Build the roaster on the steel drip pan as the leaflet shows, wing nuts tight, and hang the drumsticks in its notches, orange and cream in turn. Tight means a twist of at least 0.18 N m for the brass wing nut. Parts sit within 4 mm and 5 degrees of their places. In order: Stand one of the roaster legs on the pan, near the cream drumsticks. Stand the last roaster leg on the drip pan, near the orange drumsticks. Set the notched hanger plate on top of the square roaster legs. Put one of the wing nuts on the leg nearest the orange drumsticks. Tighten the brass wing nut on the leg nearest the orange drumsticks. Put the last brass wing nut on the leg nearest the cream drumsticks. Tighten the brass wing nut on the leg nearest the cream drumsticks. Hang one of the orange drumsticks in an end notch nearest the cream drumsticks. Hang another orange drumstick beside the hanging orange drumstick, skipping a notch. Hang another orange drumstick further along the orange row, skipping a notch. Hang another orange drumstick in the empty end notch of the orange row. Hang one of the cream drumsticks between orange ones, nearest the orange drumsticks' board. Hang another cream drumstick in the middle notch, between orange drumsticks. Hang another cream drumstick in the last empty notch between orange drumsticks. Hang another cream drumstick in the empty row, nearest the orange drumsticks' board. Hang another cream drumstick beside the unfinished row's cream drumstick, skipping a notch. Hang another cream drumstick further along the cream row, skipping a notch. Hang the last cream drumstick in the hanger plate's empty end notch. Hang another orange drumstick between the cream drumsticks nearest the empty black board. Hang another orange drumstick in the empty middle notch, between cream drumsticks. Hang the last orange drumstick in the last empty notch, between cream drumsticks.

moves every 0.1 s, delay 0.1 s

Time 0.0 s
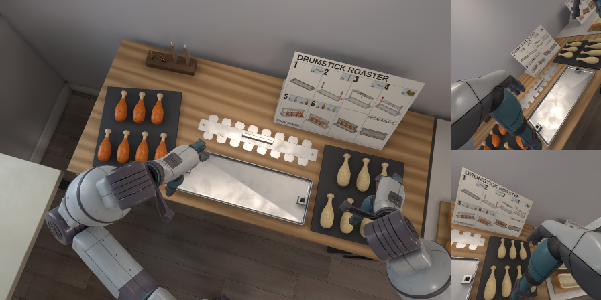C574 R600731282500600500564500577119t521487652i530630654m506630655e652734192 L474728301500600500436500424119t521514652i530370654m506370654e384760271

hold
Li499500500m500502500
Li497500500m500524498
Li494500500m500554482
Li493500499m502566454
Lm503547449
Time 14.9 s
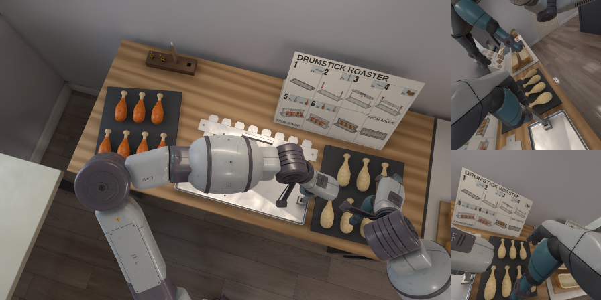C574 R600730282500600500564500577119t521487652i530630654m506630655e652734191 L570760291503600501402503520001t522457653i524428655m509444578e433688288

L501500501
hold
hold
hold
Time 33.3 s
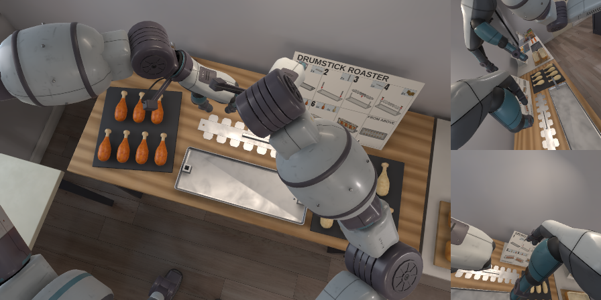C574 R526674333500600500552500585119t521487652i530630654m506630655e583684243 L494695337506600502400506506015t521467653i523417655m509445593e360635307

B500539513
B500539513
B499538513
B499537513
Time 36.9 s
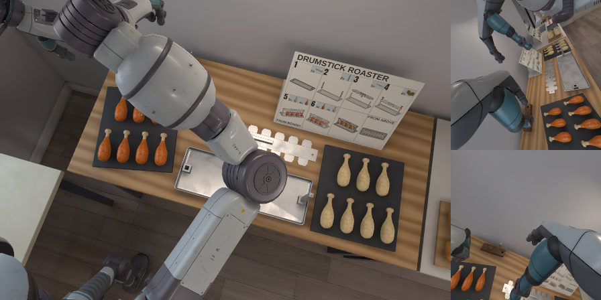C574 R450674370500600500540500592119t521487652i530630654m506630655e517684291 L403694374502600505402503483015t521467653i523417655m509445593e278637316

L465502507500493503500e479505483
L463503507501492502500e479507482
L461503506501491502500e477510481
L459505506500491503500e477513482
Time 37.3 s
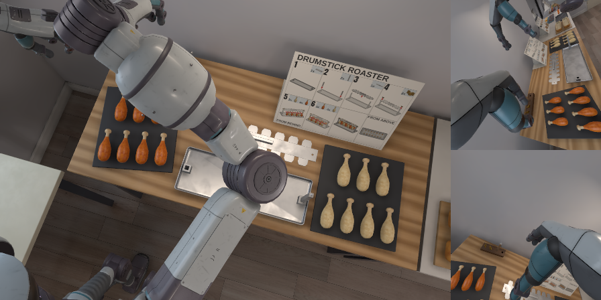C574 R450674370500600500540500592119t521487652i530630654m506630655e517684291 L387695378498600506404500471015t521467653i523417655m509445593e269640309

L460506505500491502500e478516483
L460509504499491502500e478519483
L461511503499491502500e478522483
L463513502499490502500e479524484
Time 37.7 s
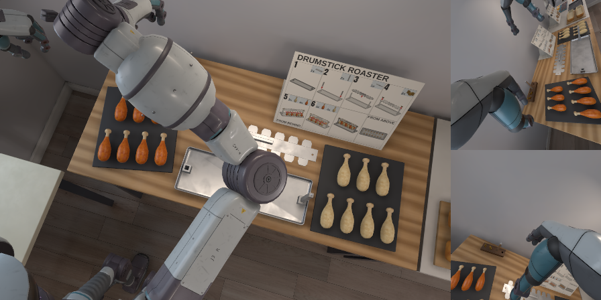C574 R450674370500600500540500592119t521487652i530630654m506630655e517685291 L369698379496600505409498458015t521467653i523417655m509445593e258648301

L466514501499490502500e480526485
L469516499499491501500e482528486
L472519498498491501500e484530488
L476520499498491501500e486531490
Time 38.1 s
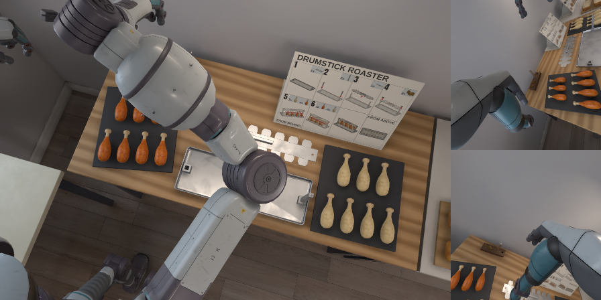C574 R450674370500600500540500592119t521487652i530630654m506630655e517684291 L355705379495600502416497446015t521467653i523417655m509445593e249660294

L480521499498492500500e489534493
L485522498498493500500e491536495
L490521498499493500500e495534497
L494521498499493500500e498533501
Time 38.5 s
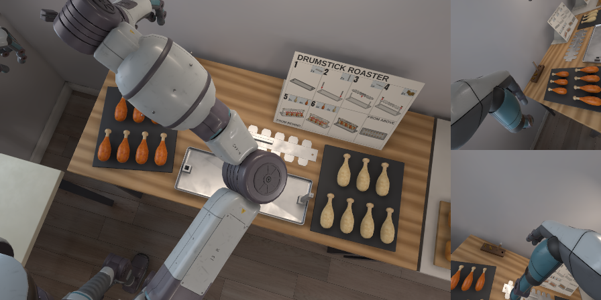C574 R450674370500600500540500592119t521487652i530630654m506630655e517684291 L347714379495600499423496436015t521467653i523417655m509445593e244677291

L499521498498494500500e499534502
L504520498498495500500e503531504
L508520498499496500500e505532508
L512516499500496499500e507533509
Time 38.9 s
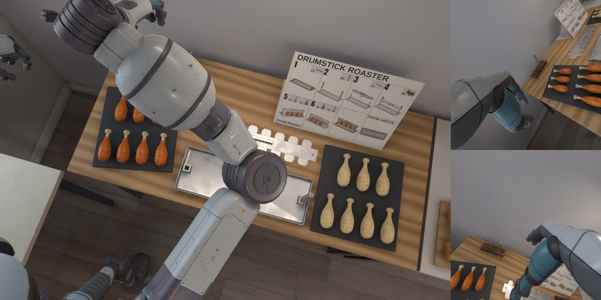C574 R450674370500600500540500592119t521487652i530630654m506630655e517685291 L347723378496600496429495430015t521467653i523417655m509445593e244692292

L514517499499497499500e509532510
L516513500500497499500e511529512
L519512499
L522512499500498500500
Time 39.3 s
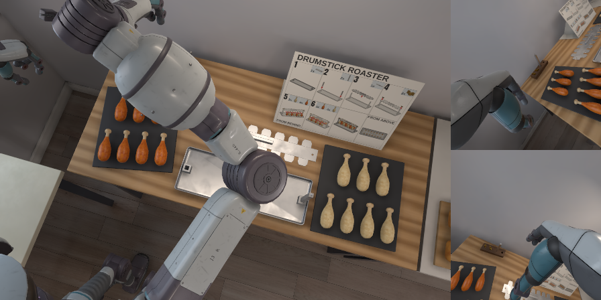C574 R450674370500600500540500592119t521487652i530630654m506630655e517684291 L353730377498600495432495426015t521467653i523417655m509445593e247706296

L522506500501498500500
L522506500501498499500
L522504499e514515514
L521503499502499500500e514512514
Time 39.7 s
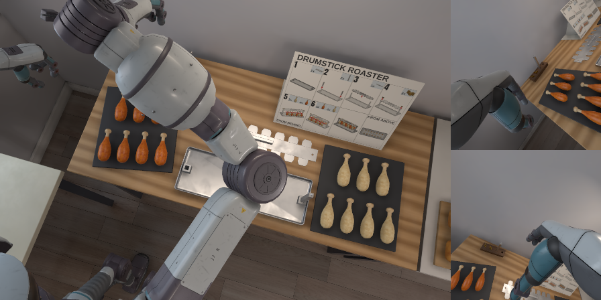C574 R450674370500600500540500592119t521487652i530630654m506630655e517684291 L363733377499600496435496424015t521467653i523417655m509445593e254717303

L520501499e514511513
L519501499e513511512
L517500499501500499500e512509511
L515501499502499499500e510508509
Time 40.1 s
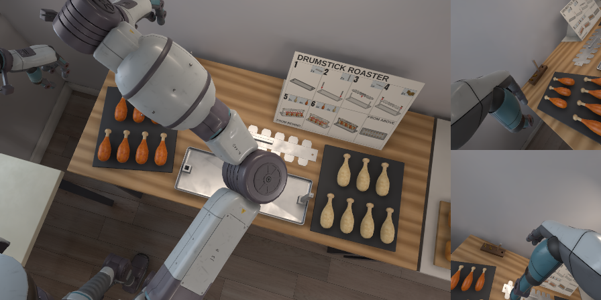C574 R450673370500600500540500592119t521487652i530630654m506630655e517684291 L372733377499600498435498424015t521467653i523417655m509445593e260722309

L513499499e509506508
L511498499501500500500e508503507
L508500499
L505500499
